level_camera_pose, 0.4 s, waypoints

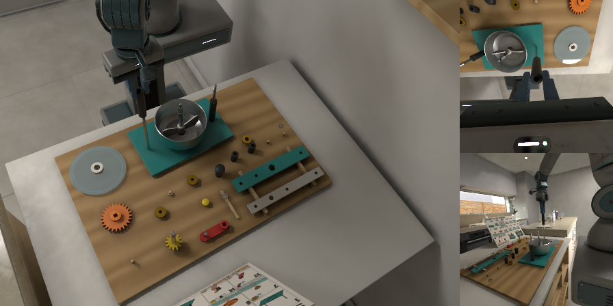R -132 663 524, 0 100 0, -84 0 -55, 19. Base. Camera 954, 9 87 49, 99 -11 0
R467666381500600500416500445019 B500500500

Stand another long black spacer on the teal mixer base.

R467668381500600500416500445000
